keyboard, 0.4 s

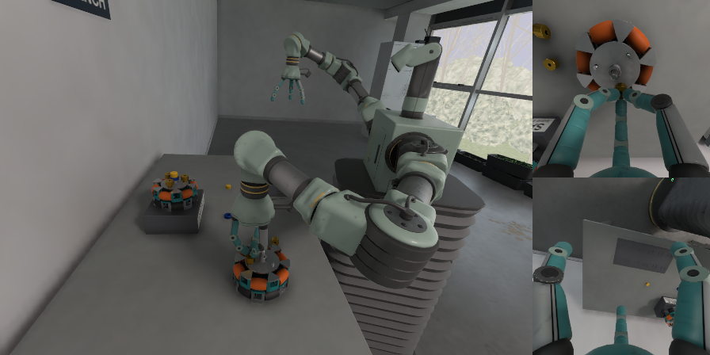R 119 148 1277, 0 100 0, -20 0 -98, 142, tips 0 -82 147, 71 41 147, -71 41 147. L -8 400 479, 0 100 0, 60 0 -80, 7, tips 0 11 146, 10 -6 146, -10 -6 146. Base. Camera 513, 3 41 91, 100 -7 0

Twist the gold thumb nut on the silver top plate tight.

L> f9 q1 x1
